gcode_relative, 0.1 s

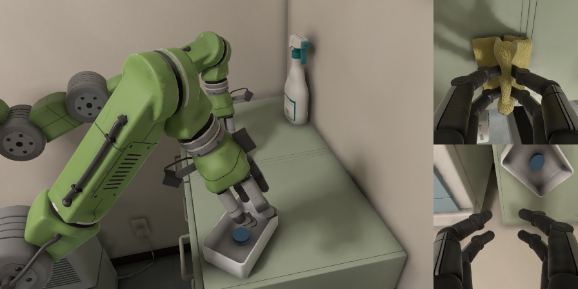R 659 -112 163, 42 -2 -91, 4 100 0, 37, tips 18 -26 147, 18 26 147, -18 26 146, -18 -26 147. L 658 255 22, 0 -16 -99, 0 -99 16, 3, tips 19 9 146, 18 -10 145, -18 -8 145, -18 10 146. Camera 583 -473 556, 6 80 -59, 98 -15 -11

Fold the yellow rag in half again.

T2 G91 G1 X0.0 Y-3.1 Z-6.3 A2.0 B0.2 C0.0 S0.0
